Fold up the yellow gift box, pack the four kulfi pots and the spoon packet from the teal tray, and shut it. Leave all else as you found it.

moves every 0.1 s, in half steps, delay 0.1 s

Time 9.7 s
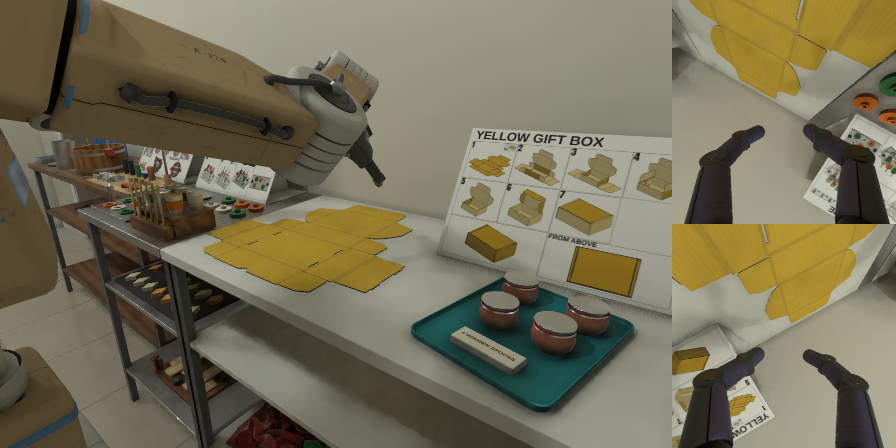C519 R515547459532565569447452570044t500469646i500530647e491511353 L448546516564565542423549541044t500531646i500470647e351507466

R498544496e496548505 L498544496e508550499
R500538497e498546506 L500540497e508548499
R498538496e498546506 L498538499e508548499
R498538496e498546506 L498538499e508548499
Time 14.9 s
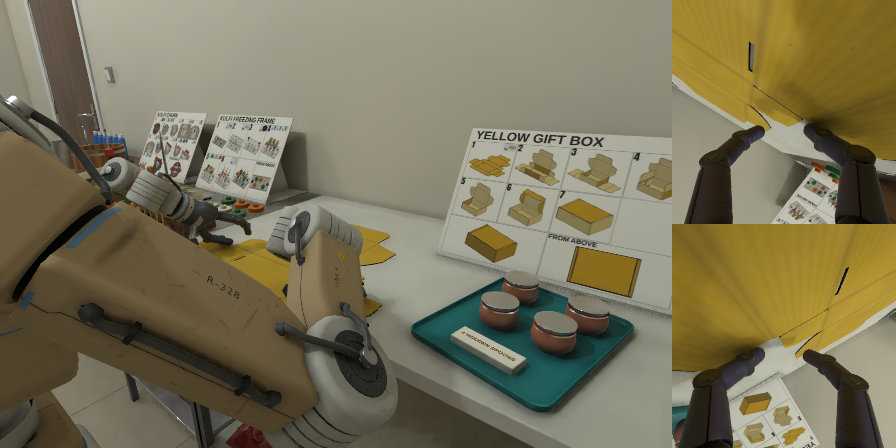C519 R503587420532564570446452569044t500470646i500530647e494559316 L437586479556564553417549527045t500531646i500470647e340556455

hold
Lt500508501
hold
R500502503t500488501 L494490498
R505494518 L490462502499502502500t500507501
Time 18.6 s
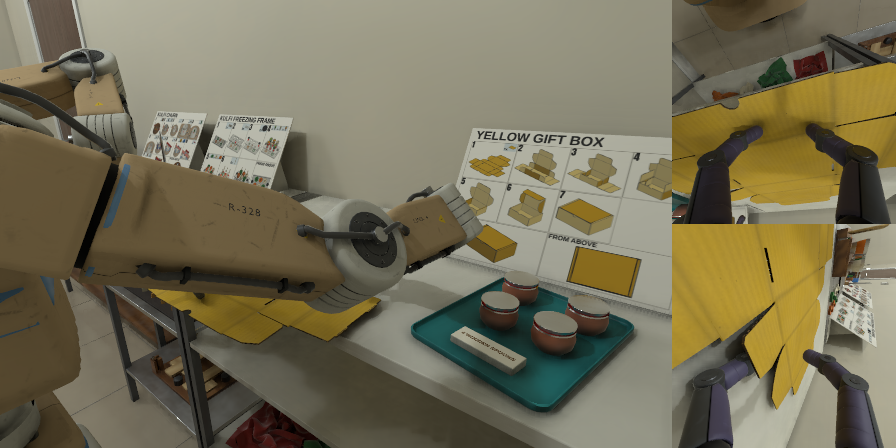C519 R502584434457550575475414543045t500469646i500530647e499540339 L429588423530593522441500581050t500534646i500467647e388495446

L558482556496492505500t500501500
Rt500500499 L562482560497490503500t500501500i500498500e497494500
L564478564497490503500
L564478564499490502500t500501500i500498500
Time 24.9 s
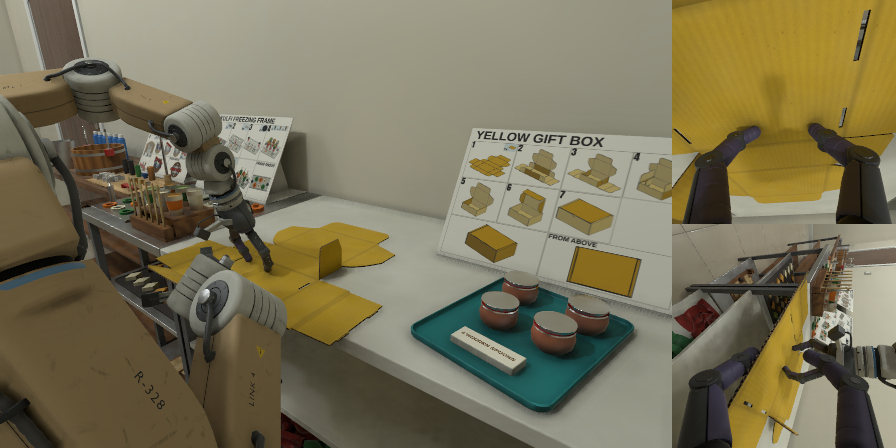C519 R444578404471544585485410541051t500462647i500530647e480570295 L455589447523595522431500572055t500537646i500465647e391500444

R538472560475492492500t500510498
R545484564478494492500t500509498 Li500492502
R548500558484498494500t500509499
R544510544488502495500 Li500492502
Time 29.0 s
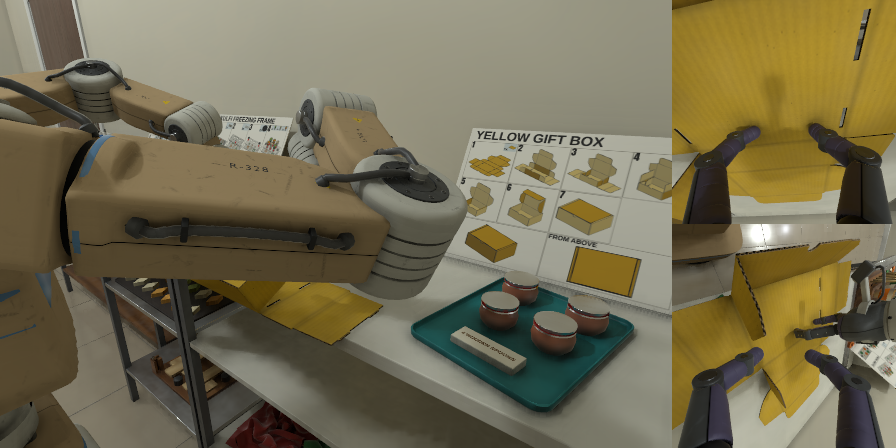C519 R474569416470578555455438564047t500468646i500532647e509525328 L455589447523595521431501572056t500537646i500464646e390500444

R534492543486492461500t500504499i500495499e478418568
R534492543486492461500t500501500i500500501e467428575 Lt500503502
R534494543486490461500t500504499i500494499e458432572 Le504516498
R533496545486490461500t500500501i500500501e451442571
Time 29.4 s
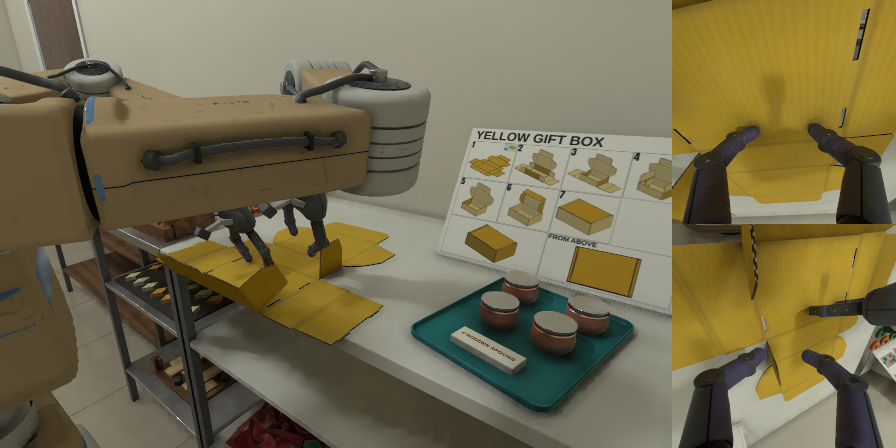C519 R482568424489589545438458567040t500472645i500528646e505509342 L455589447523595522431500572056t500536646i500464646e391500444

R533498545488492463500t500504500i500494499e443458572
R533502545486492461500t500500501i500500501e435468571
R525516535488492474500t500503499i500495499
R516528530491496489500t500501500i500501500
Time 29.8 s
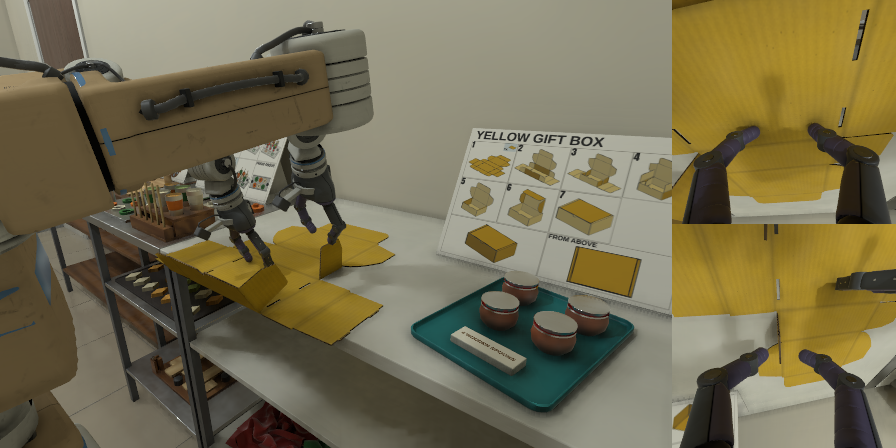C519 R491569433511593536426483565034t500474646i500525646e494499356 L455589447523595522431500572056t500536646i500464646e391500444

R508528518494498498500 Lt500504501
R502514507t500499501
hold
hold
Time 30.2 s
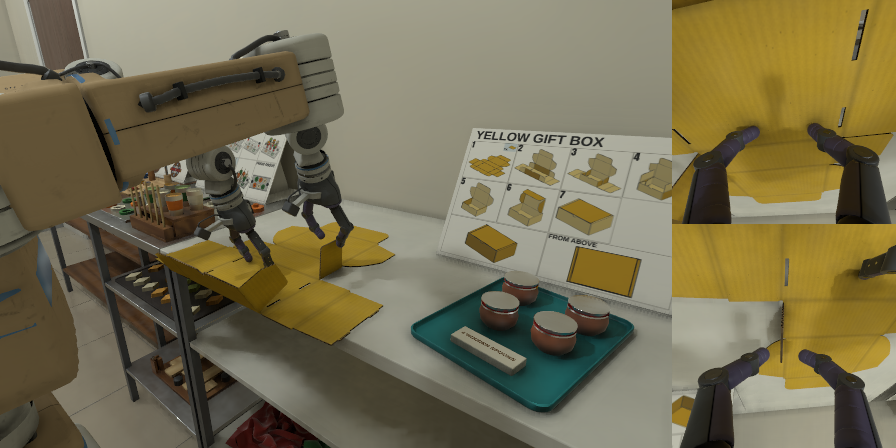C519 R494573437515594532423490564033t500475646i500525646e487500362 L455589447523595522431500572056t500536646i500463646e391500444

hold
Lt500504500
hold
R498500499 Li500491502
Lt500504501
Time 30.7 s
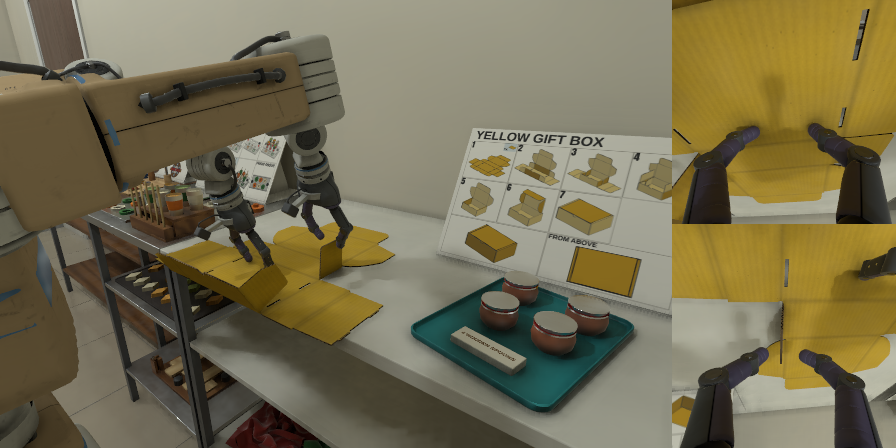C519 R493573437515594532423490564035t500474646i500525646e488500362 L455589447523595522431500572056t500536646i500464646e391500444

R498500499
hold
hold
R502516507497500500500t500502499i500499500
R505534515494500500500t500506499i500494499
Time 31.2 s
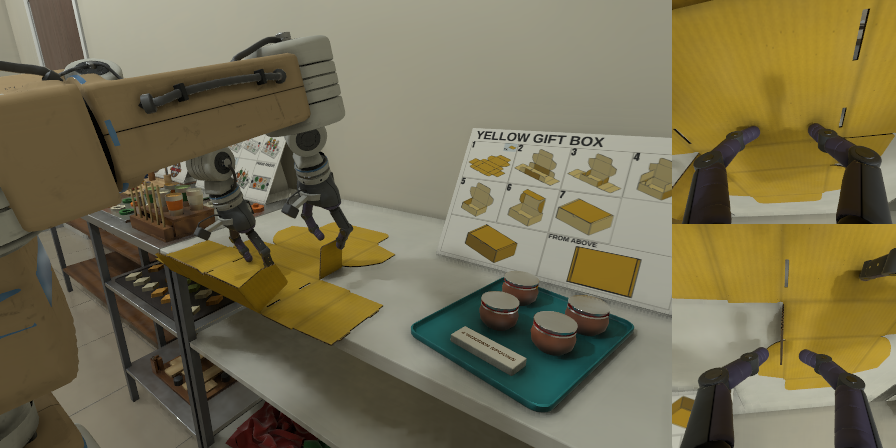C519 R494574437515594532423490564034t500474646i500525646e488501362 L455589447523595521431501572056t500536646i500464646e391501444

R507542519494500500500t500503499i500497500
R508536518494500500500t500508498i500490497
R505522510t500498501i500501501 Lt500505502
Rt500497501 Li500491503
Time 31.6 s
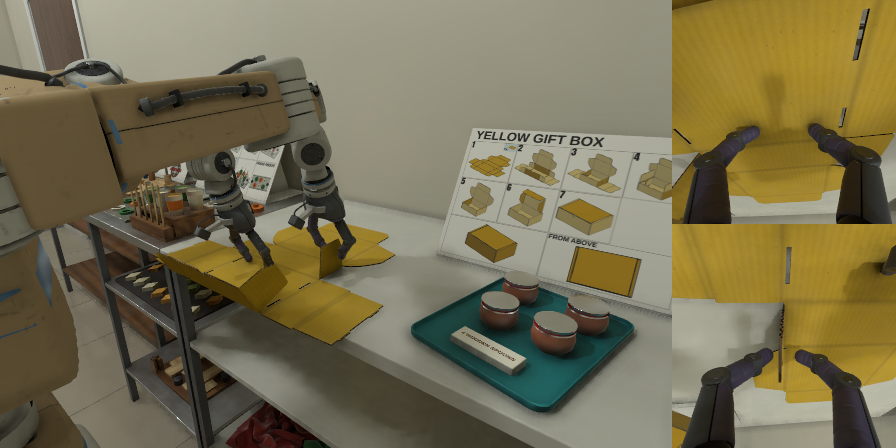C519 R495582441514595527424493564021t500481645i500518645e480505368 L455589447523595521431501572056t500536646i500464646e391500444

hold
Rt500504500i500496500
Ri500495500 Li500491502
Rt500505500
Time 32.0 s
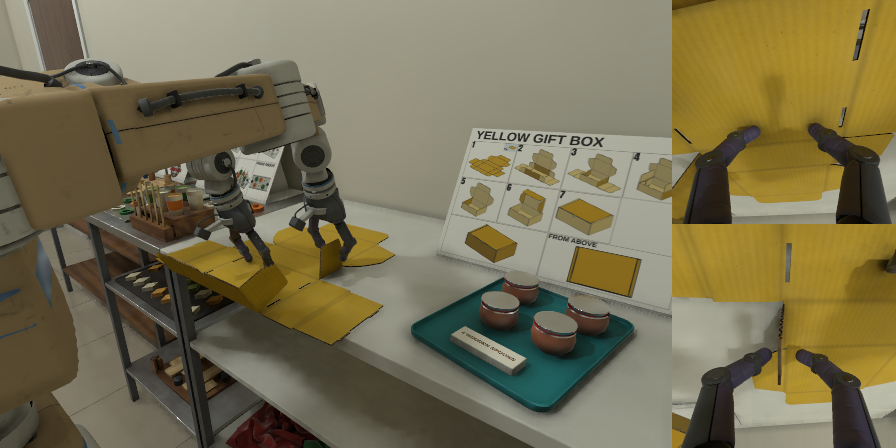C519 R495583441514595528423493564024t500479646i500520646e479506369 L455589447523595522431500572056t500537646i500464647e391500444

Rt500504500i500496500
Rt500504500i500496500
Rt500504500i500496500
Rt500504500i500496500 Lt500505501
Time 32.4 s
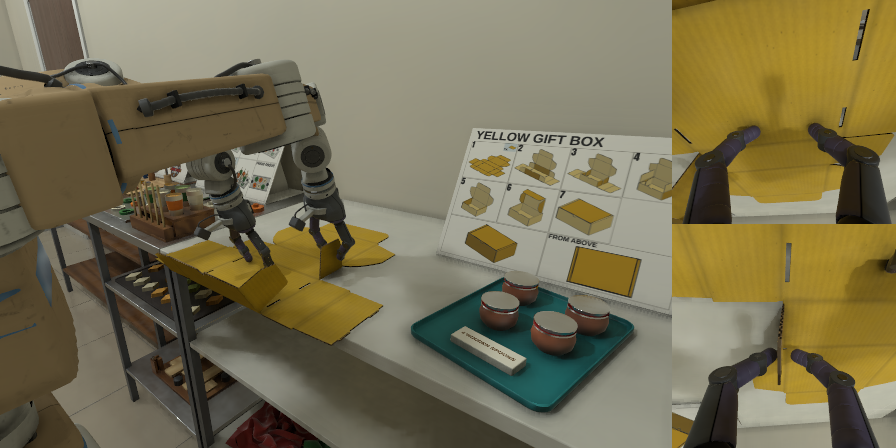C519 R495583441514595528424493564013t500485646i500515646e479506369 L455589447523595522431500572056t500537646i500464647e391500444

Rt500504500i500496500
Rt500505500i500495500 Lt500504500
Rt500505500i500495500 Li500490501
Rt500505500i500495500
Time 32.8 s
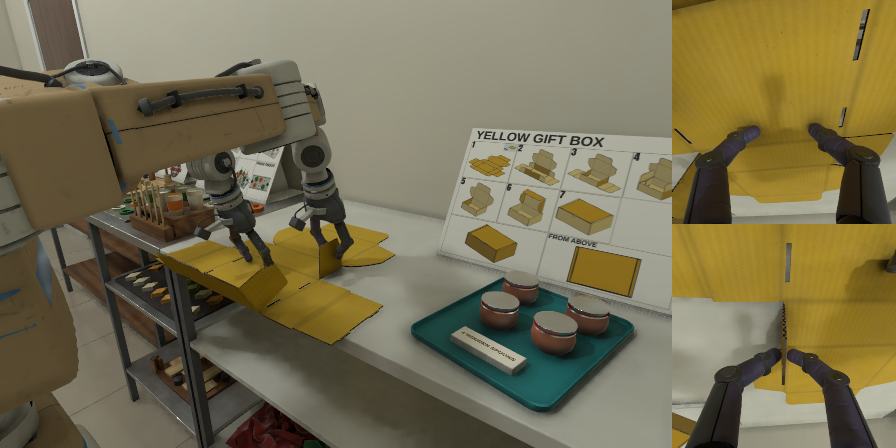C519 R495583441514595528424493564003t500490646i500510646e479506369 L455589447523595521431501572056t500537646i500464647e391500444

Rt500501500i500495500
Rt500503498i500495497
Rt500509495i500487493 Lt500505501
Rt500515492i500480489 Li500491502
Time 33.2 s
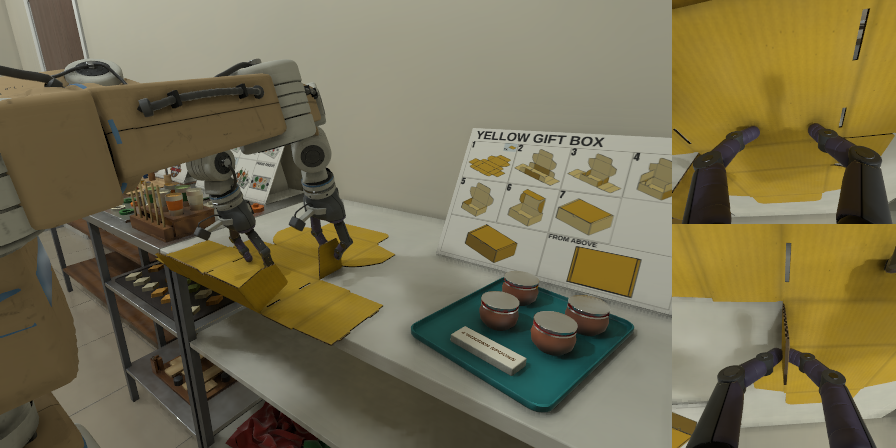C519 R495583441514595528424493564000t500492646i500508646e479506369 L455589447523595522431500572056t500536645i500464646e391501444

Ri500480489
Rt500514493 Lt500505502
R497496497501500496500
R494494495505500491500
R492492493508500488500
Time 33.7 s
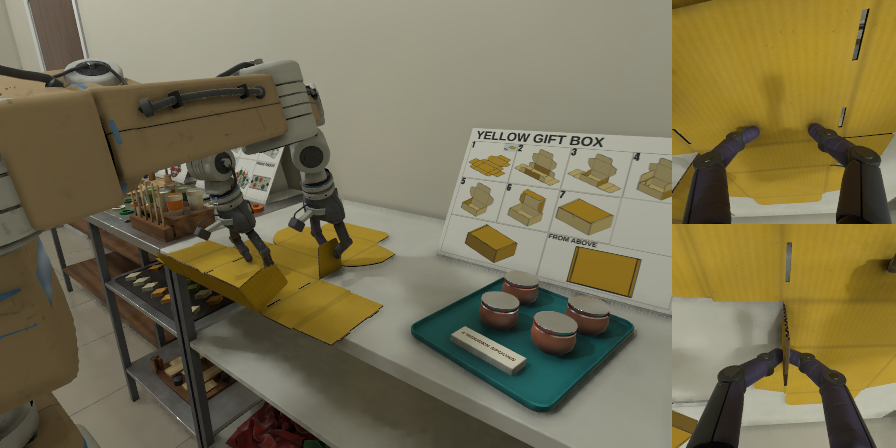C519 R495583441516595528423494564000t500493645i500507646e480506369 L455589447523595522431500572056t500536646i500464646e391500444

R491490492509500487500
R490490494510500485500 Li500491503
R488492492512500486500
R489492491511500488500
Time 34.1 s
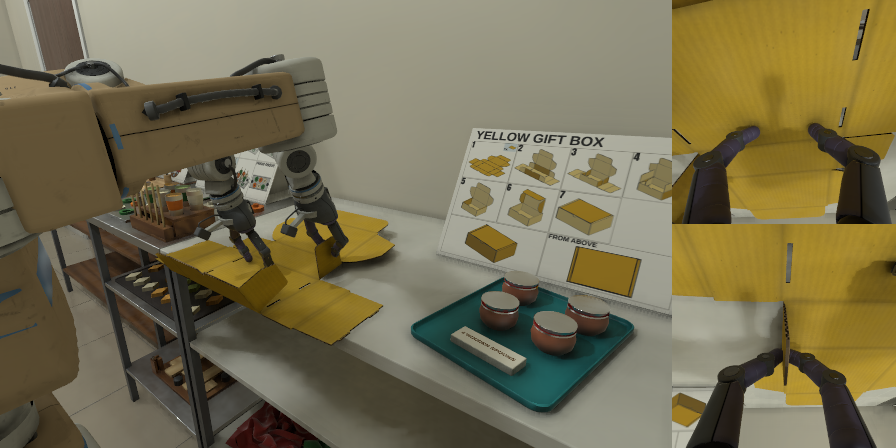C519 R494581440526590535423497564000t500493645i500507646e485506365 L455589447523595522431500572056t500537646i500464646e391500444

R489490488512500489500
R488490487512500489500
R485488484511498491500
R479486476 Lt500504501
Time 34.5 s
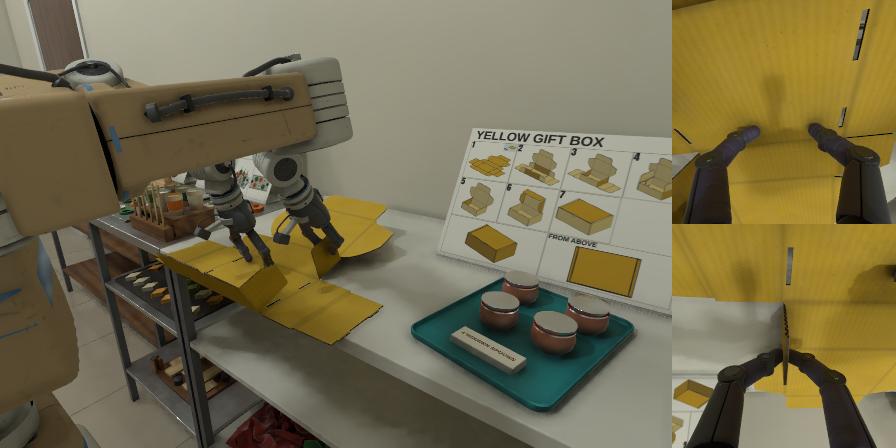C519 R493580438533584543423498564000t500493645i500507646e490506361 L455589447523595522431500572056t500537646i500464647e391500444

R472484468497498500500
R465488461490498505500 Li500490502
R462494461488498505500e497478500
R463504460488498505500e492474503
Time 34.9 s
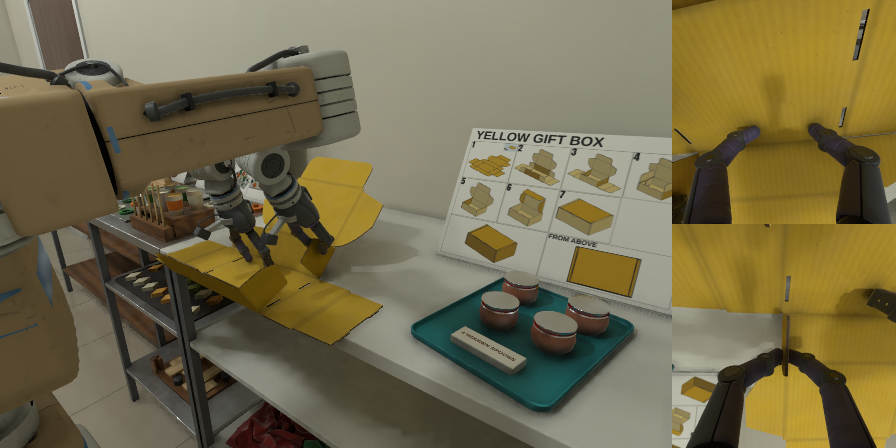C519 R487577432532585543422498562000t500493645i500507646e492504359 L455589447523595521431500572056t500537646i500464647e391500444

R465512461488498505500e492476503
R468518464489498504500e492484503 Lt500503500
R477518475492498503500e489480506
R486514483e493490505
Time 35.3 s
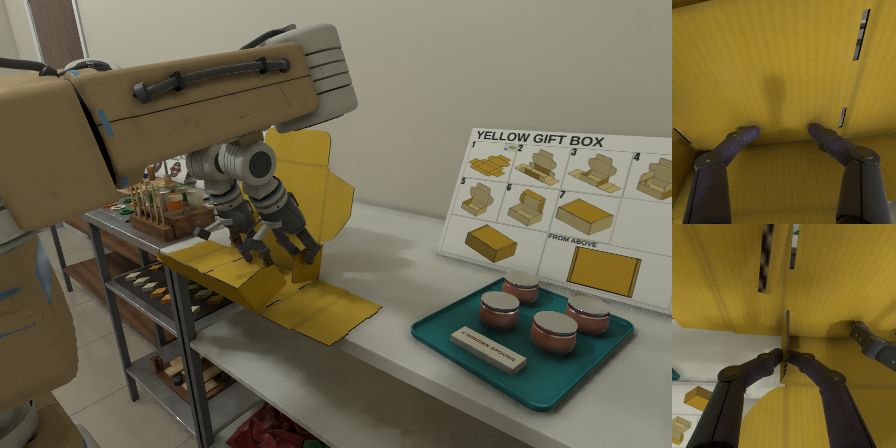C519 R481579425530587538421500561000t500493645i500507646e491499359 L455589447523595521431501572056t500537646i500464647e391500444

R494506492
Lt500503501
hold
Rt500517491i500476486 L494520498
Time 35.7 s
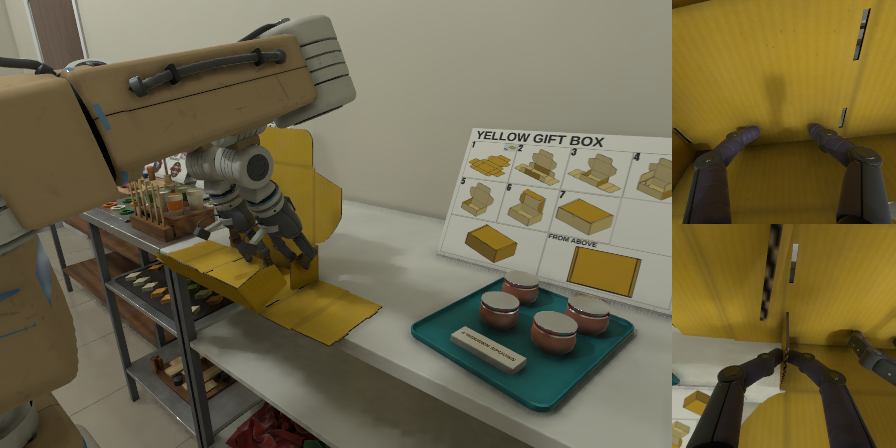C519 R480580424529588537421500561000t500493645i500507646e490498359 L455589447524595521431501573056t500537645i500464647e390500444

Rt500525484i500464475 L495504496
Rt500528482i500461471 L494480495
L492448491502500501500t500501501e497464495
Ri500461471 L487424494503506500500t500496500i500501499e486446501
L474434509503518497500i500505498e459452528
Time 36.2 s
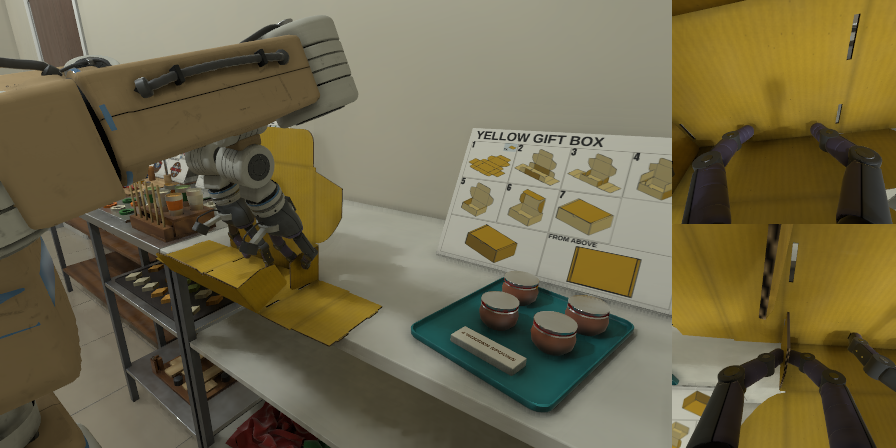C519 R480580424529588537421500561000t500494645i500506645e490497359 L454585447523595521431500572067t500539647i500455649e390497444

L459460525502530494500t500495499i500507498e440470551
L453474533504538493500t500498499i500501499e427478559
L453478533504540493500t500491498i500510498
L454478531502540494500t500497500i500505500
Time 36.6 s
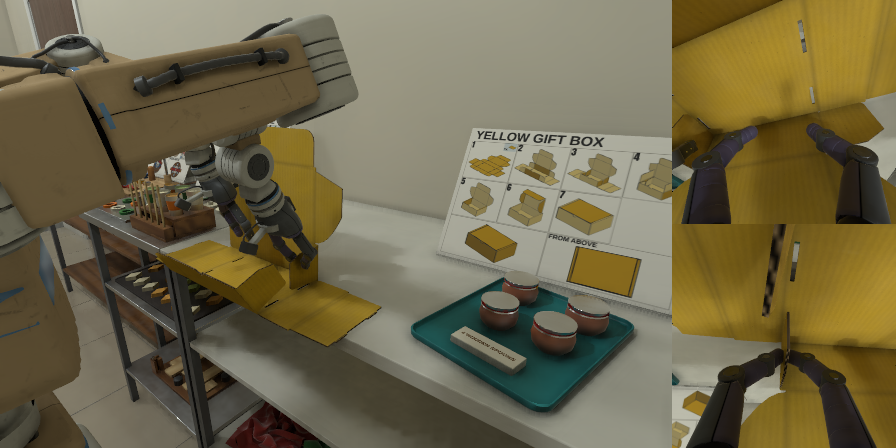C519 R480580424529588537421500561000t500494645i500507645e490497359 L448575451530594519446501584056t500534646i500461647e378489453

L454476532502538494500t500498500i500505500
L455478533501538493500t500500501i500504501
L455480533501538493500t500497500i500505500
L460480534502540494500t500486497i500520495
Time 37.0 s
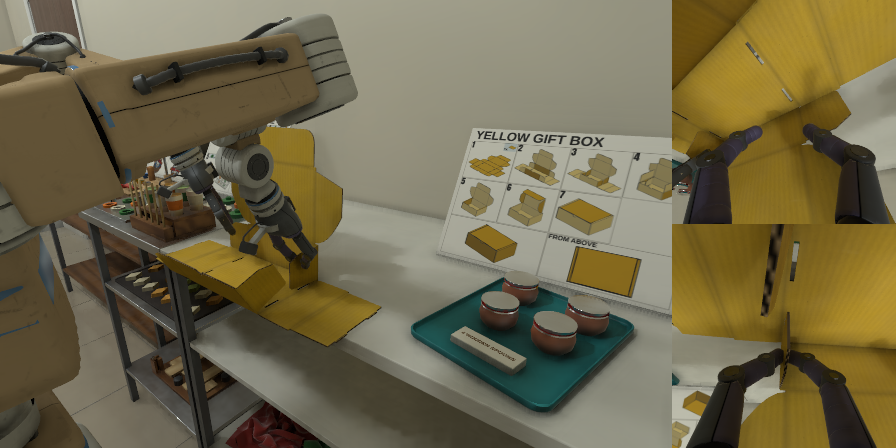C519 R480580424529588537421500561000t500494645i500507645e490497359 L439570457539591511472501596046t500530646i500467646e361486462

L470484532501538496500t500497499i500505499
L482492532498540496500t500495499i500509498
L494498532495540496500t500506502i500494502
L499502531495540496500i500495502
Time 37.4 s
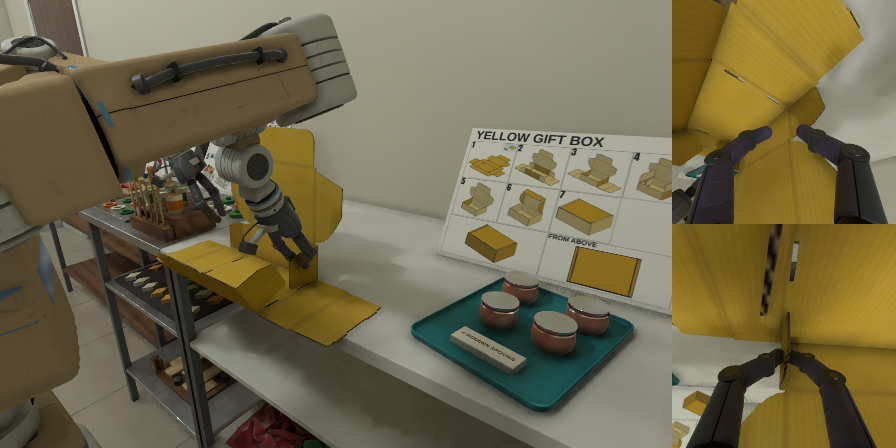C519 R480580424529588537421501561000t500494645i500507645e490497359 L432567464544590499500501600027t500523644i500479645e348488467

L499502531497540497500t500504501
L499502531497540497500e522504496
L501502530497540497500t500499500i500501500
L502502531497540497500i500501500
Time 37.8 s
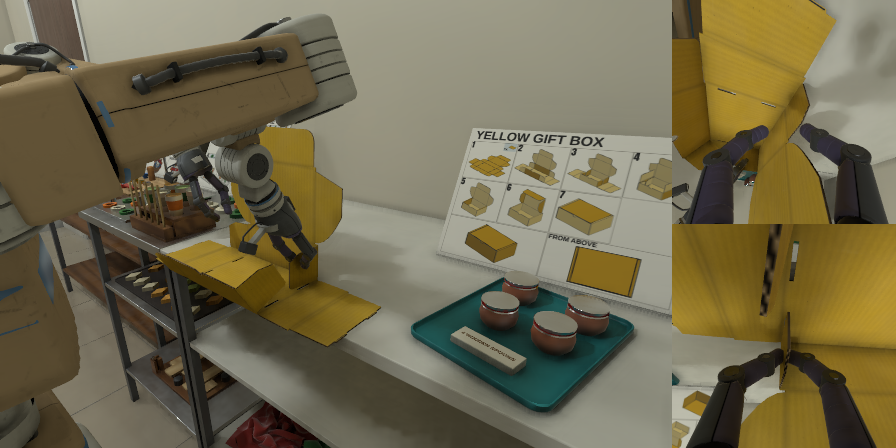C519 R480580424529588537421501561000t500494645i500506645e490497359 L432568471543589483529504596036t500527646i500474646e349490467

L502504531496538499500t500500501
L503508527496538499500t500497499i500506499
L506514521497536497500t500499500i500501500
L513528501498524496500t500496499i500505499
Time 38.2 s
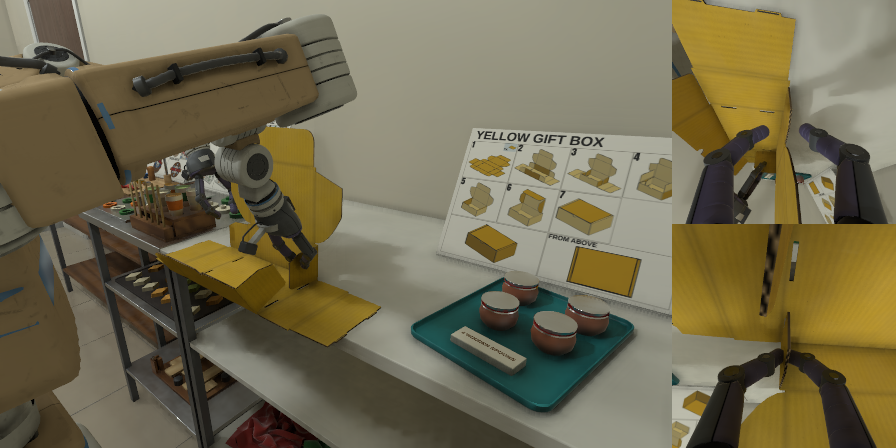C519 R480580424529588537421501561000t500494645i500507645e490497359 L432570477537587468555507583033t500525646i500476646e359492465

L517542486t500500501i500498501
L512532484500502500500
hold
Li500499500
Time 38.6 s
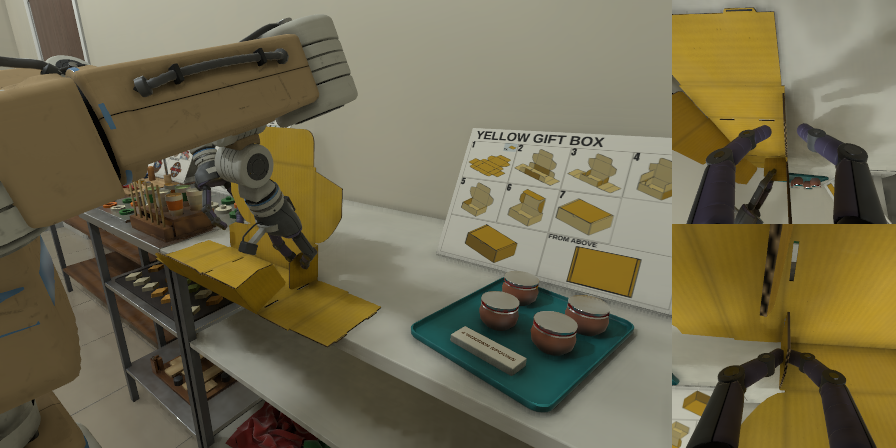C519 R480580424529588537421501561000t500494645i500507645e490497359 L435577477535586463564507576030t500524646i500477647e366498463

hold
L498498496t500499500i500501500
L502506494
L507512492t500498499
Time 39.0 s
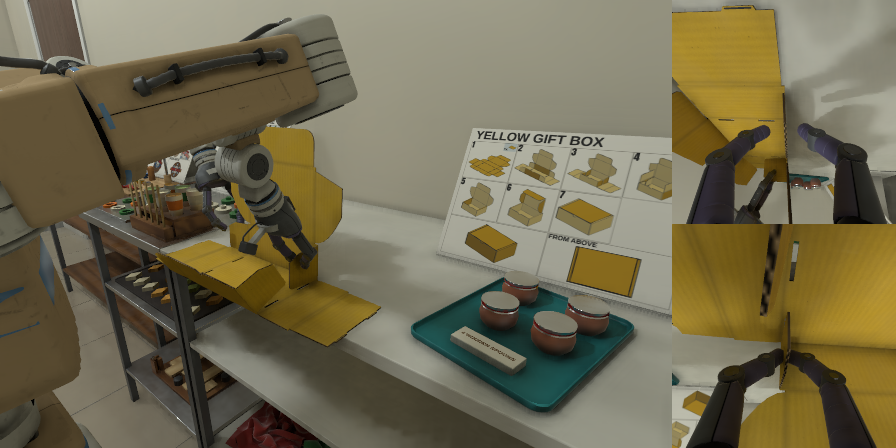C519 R480580424529588537421501561000t500494645i500507645e490497359 L435577477535586463564507576031t500524646i500476647e366498463

L509516489t500495498i500507498
L508516491t500499500i500501500
L502510494t500497499i500505498
Lt500501501i500499501
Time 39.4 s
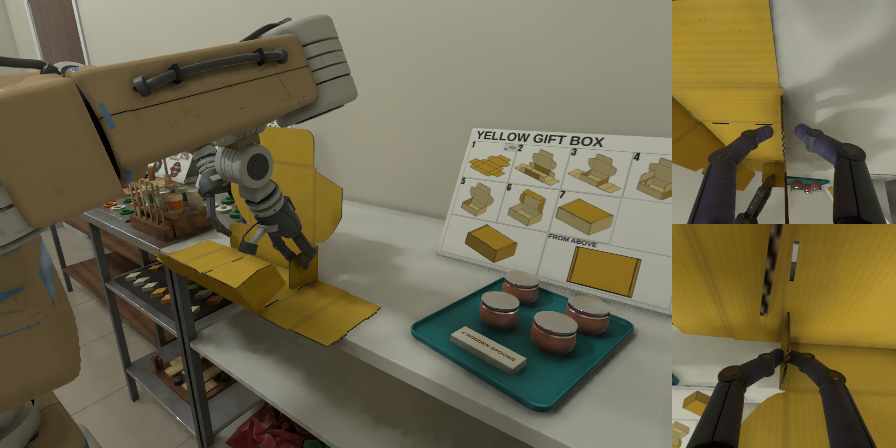C519 R480580424529588537421500561000t500494645i500507645e490497359 L437581475535586463564507576024t500521646i500480646e368501463

hold
Lt500497501i500503501
Lt500495500i500505500
Lt500495500i500505500
Lt500495500i500505500
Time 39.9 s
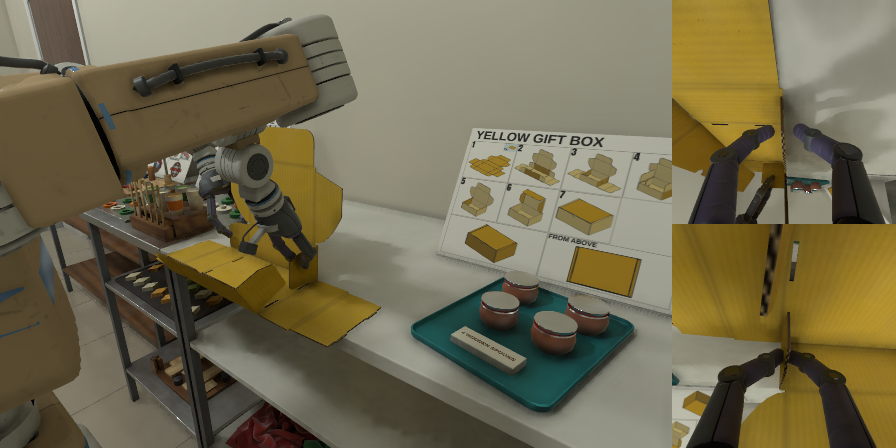C519 R480580424529588537421501561000t500494645i500507645e490497359 L437581475535586463564507576019t500518646i500482647e368501463

Lt500495500i500505500
Lt500495500i500505500
Lt500495500i500505500
Lt500495500i500505500
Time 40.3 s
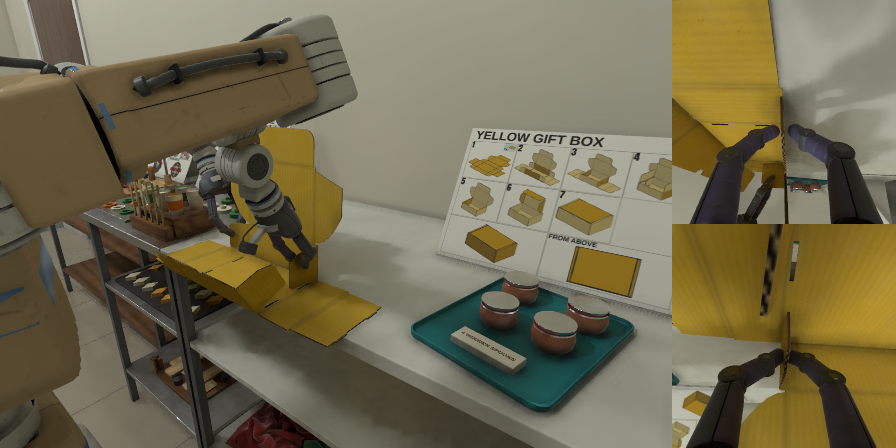C519 R480580424529588537421500561000t500494645i500507645e490497359 L437581475535586463564507576007t500512646i500488647e368501463

Lt500495500i500506500
Lt500499499i500502499
Lt500489494i500518491
Lt500478486i500532478
Lt500471480i500541468
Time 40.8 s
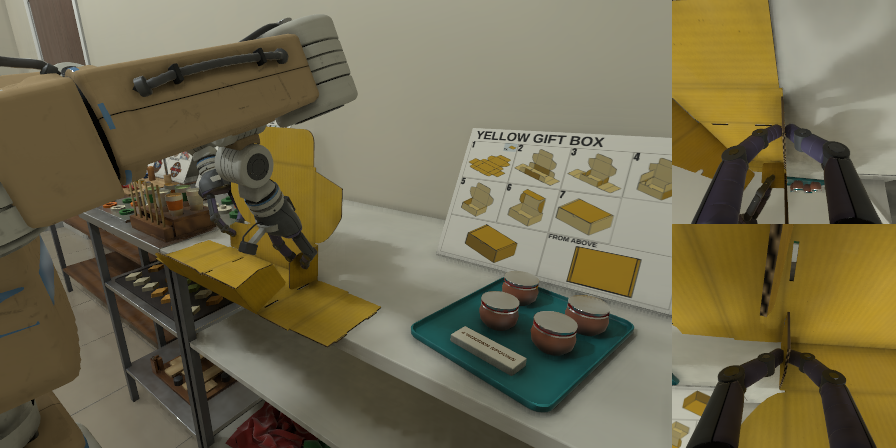C519 R480580424529588537421500561000t500494645i500507645e490497359 L437581475535586463564507576000t500507645i500493646e368501463

L497496495502492501500i500540470
L494496492502484501500t500473482i500539470
L491496486500474500500
L489496482500466500500
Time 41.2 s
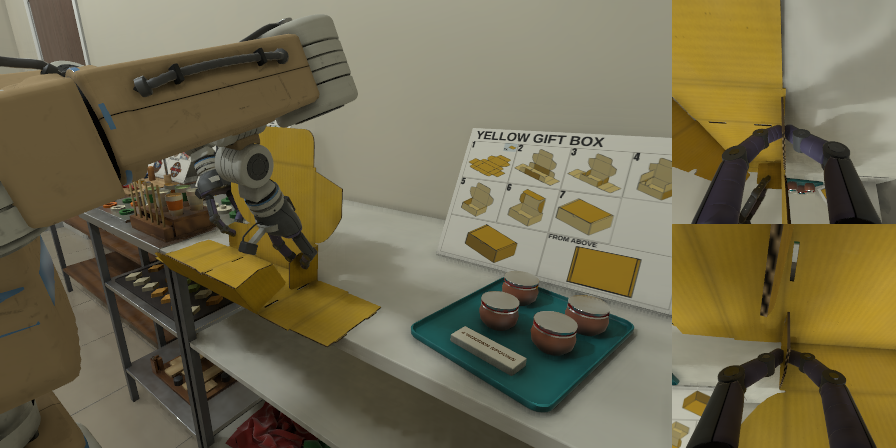C519 R480580424529588537421500561000t500494645i500507645e490497359 L437581475537587467558507581000t500506645i500493646e366500464

Rt500526483i500461470 L489494480500462500500
L492494479501462498500
L494494479501460498500
L496494478500460500500
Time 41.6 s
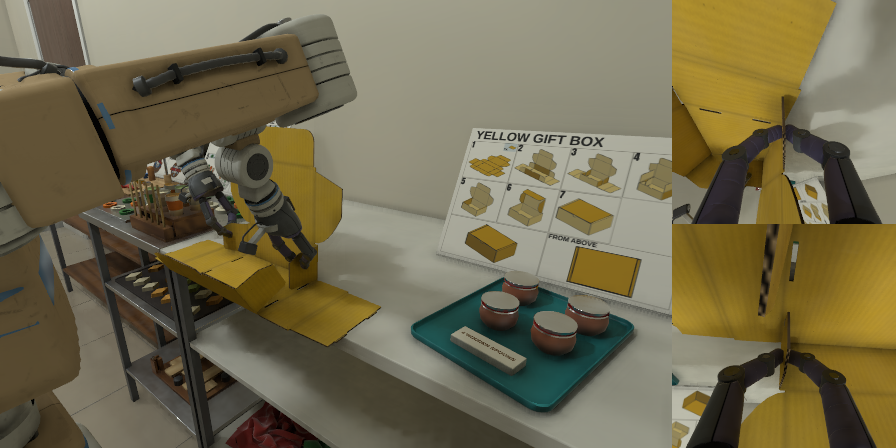C519 R480580424529588537421501561000t500494645i500506645e490497359 L435581472545587479533506594000t500506645i500493645e354499468

L498496477500462503500
L498496477502462504500e497494500
L498496477503460503500e501492498
L498496477503460503500
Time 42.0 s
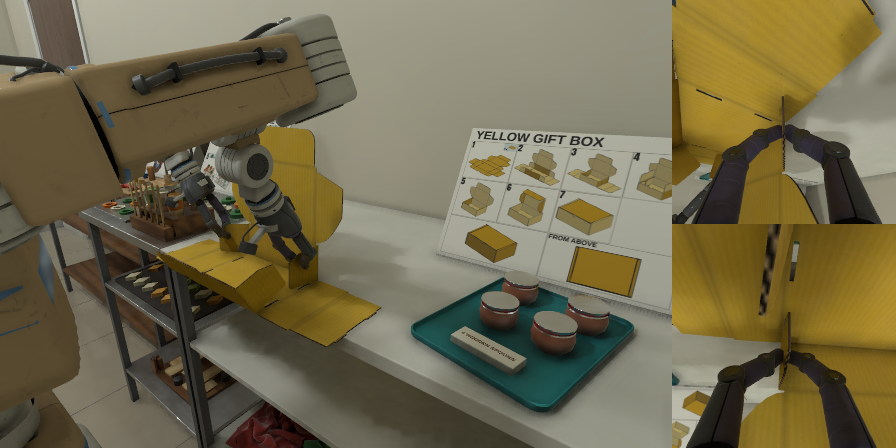C519 R480580424529588537421501561000t500494645i500506645e490497359 L434580468548588493505505600000t500506645i500493645e349499469

L498498477502460504500
L501496477502460504500
L506496478500460506500
L507496480500462506500
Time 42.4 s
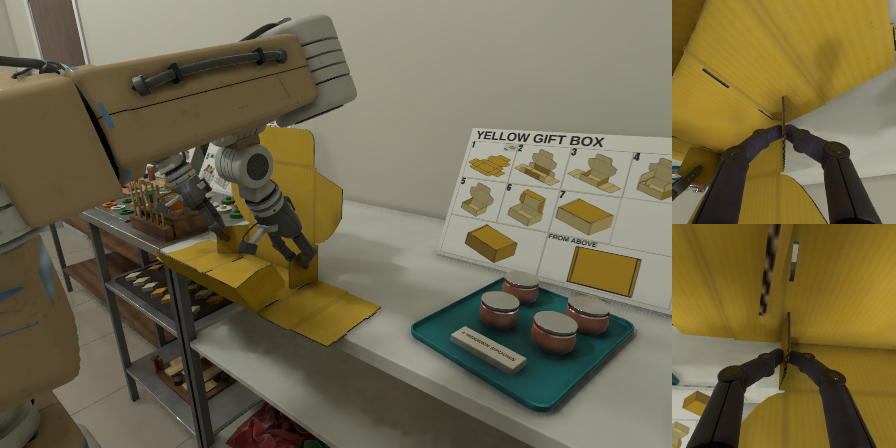C519 R480580424529588537421501561000t500494644i500506645e490497359 L434580464545589508476504597000t500506645i500493645e351498469

L508496478500462506500
L508496478500460506500t500479488i500531480
L510502479499460507500t500493497i500512495
L511508481496460510500t500501500i500499500e564496469
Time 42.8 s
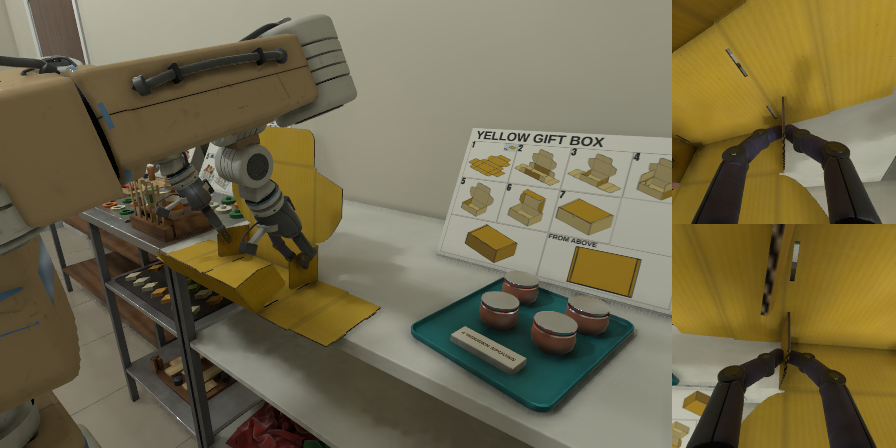C519 R480580424529588537421501561000t500494644i500506645e490497359 L436580461538590519450503586000t500506645i500493646e360496465

L510514482495462512500t500503500i500497500e568502464
L512518484495462512500t500500499i500499500e563508465
L512518484495464512500t500501499i500498500
L511516488495466509500
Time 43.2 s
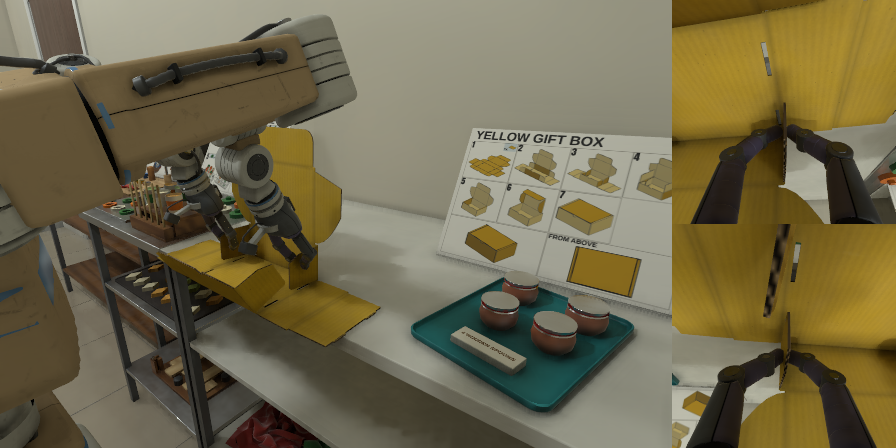C519 R480581424529588537421501561000t500494644i500506645e490497359 L438583458525594525428501569002t500509645i500491646e373496459

L511518488495468509500t500501500
L509518489495470506500
L508514491496476505500
L504512493497480503500
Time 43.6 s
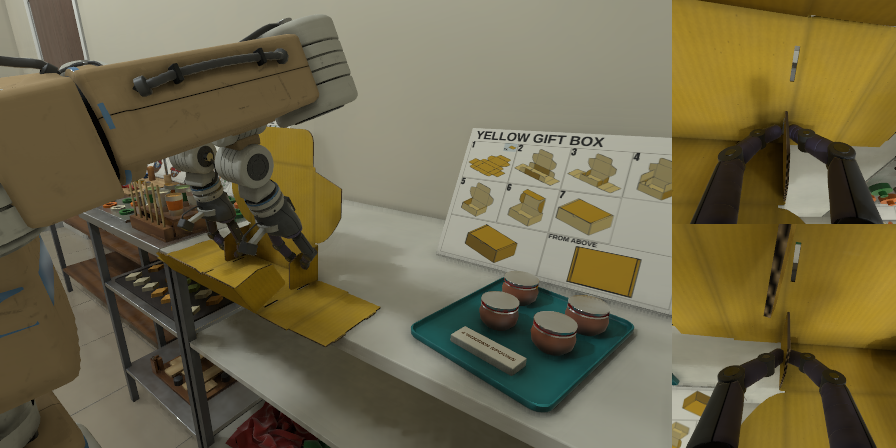C519 R480580424529588537421500561000t500494644i500506645e490497359 L440587456514596525414499551005t500511645i500490646e382500453

L501504496
hold
L498498499500500500500
Lt500502501i500503501
hold
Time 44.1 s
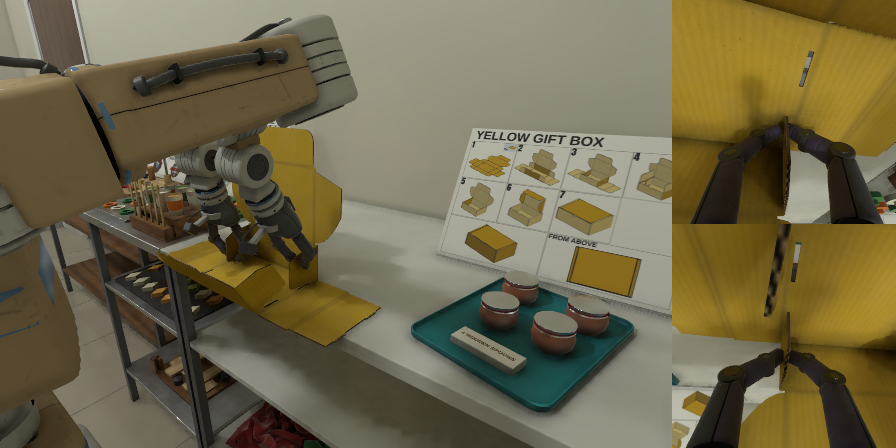C519 R480580424529588537421500561000t500494644i500506645e490497359 L441589456511596525411498546005t500511645i500490646e385502450

Lt500502501i500504501
Lt500499500i500501499
Lt500490496i500514493
Lt500485493i500520488
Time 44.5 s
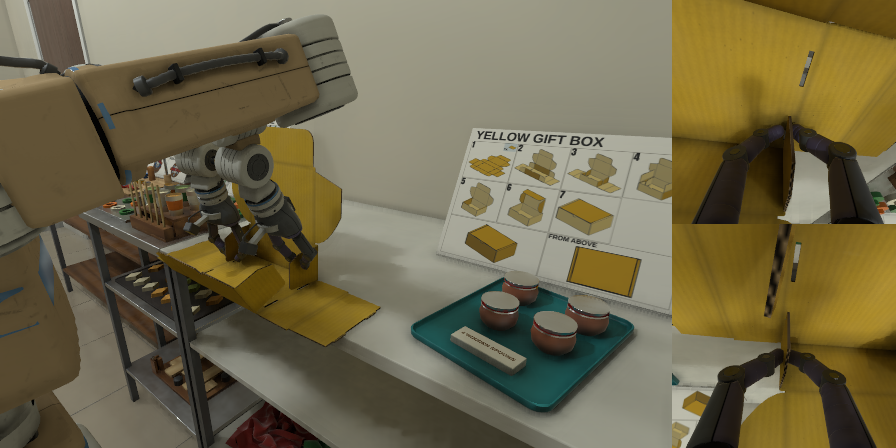C519 R480580424529588537421500561000t500494644i500506645e490497359 L441589456511596525411498546004t500514646i500493647e385501450

Li500517491
Lt500486494i500518491
Lt500486494i500518490
R498502499 L498502499t500486493i500519489
L500508500t500485493i500520489
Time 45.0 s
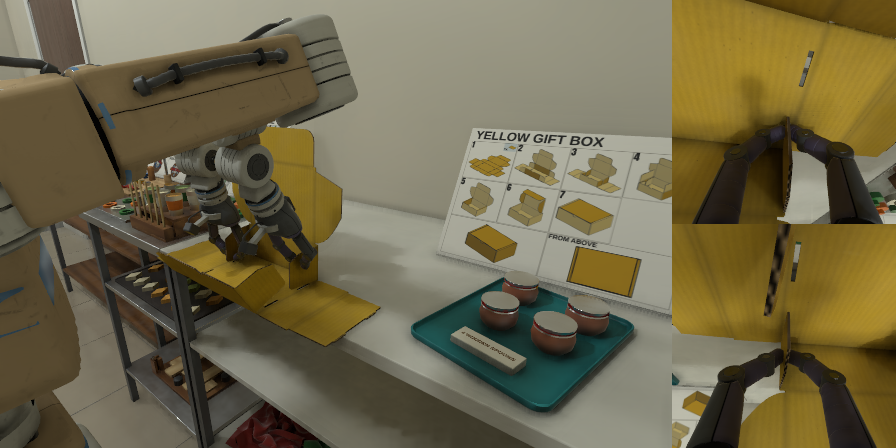C519 R480580424529588537421500561000t500494644i500506645e490497359 L441589456511596525411498546000t500510645i500496645e385502450

L499512502t500484492i500523487
L499514502t500481490i500526483
Lt500479488i500530479
L500514500t500476486i500534476
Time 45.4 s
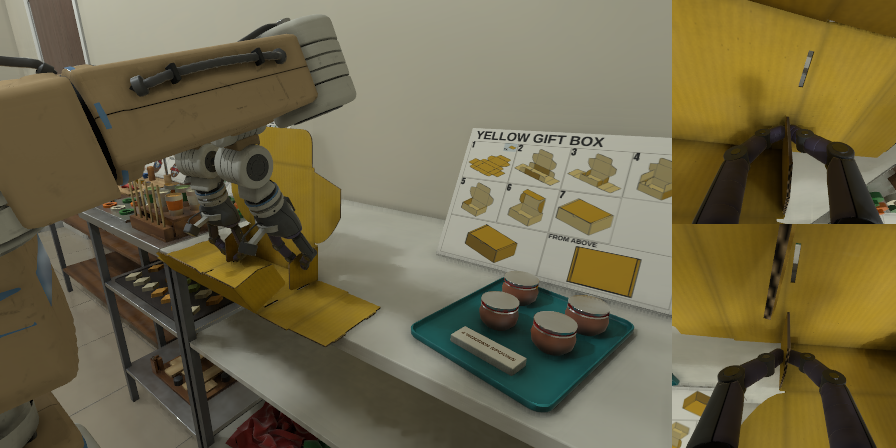C519 R480581424529588537421500561000t500494644i500506645e490497359 L441589456511596526411498546000t500509644i500496644e385502450

Lt500474484i500536472
hold
Rt500520489i500468479
Rt500507497i500488495 Lt500474484
Rt500499500i500501500
Rt500497500i500503500
Rt500496500i500504500
Rt500485500i500515500
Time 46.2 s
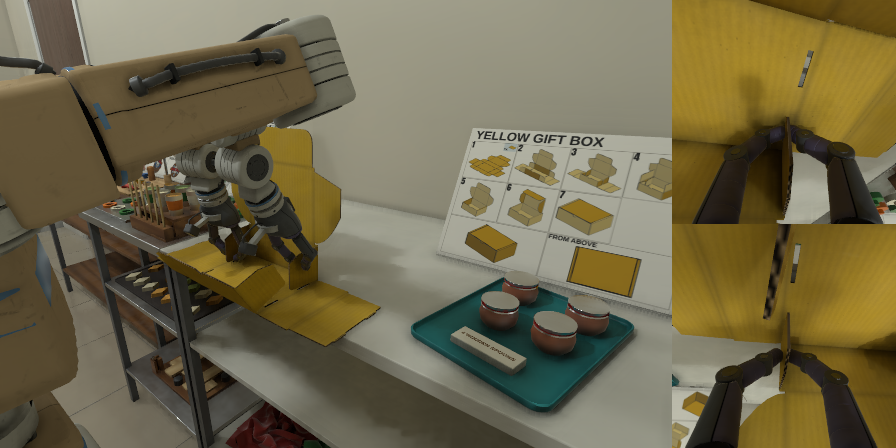C519 R480581424529589537421501561002t500491645i500509646e490498359 L441590456511596526411498546000t500509644i500496644e386502450

Rt500485501
Rt500490501i500510501
hold
hold
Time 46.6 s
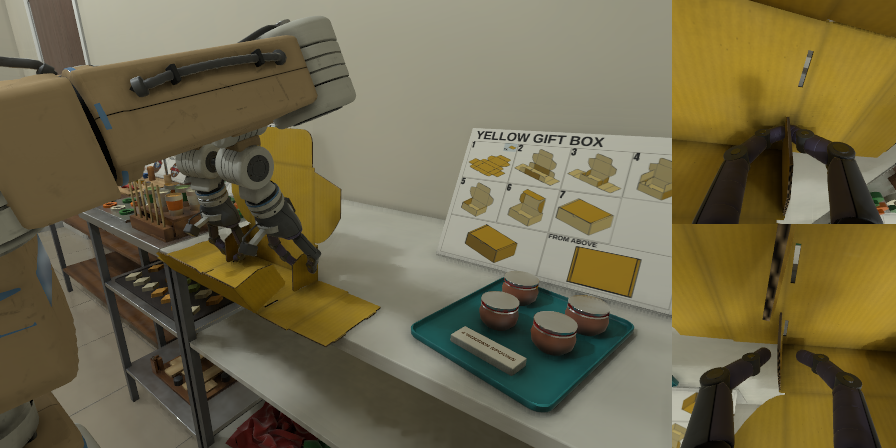C519 R480581424529589536421501561029t500476646i500522646e490498359 L441590456511596526411498546000t500509644i500496644e386502450

R498496499
R495484493
R489466485e497470495
R484442473502502501500e492434485
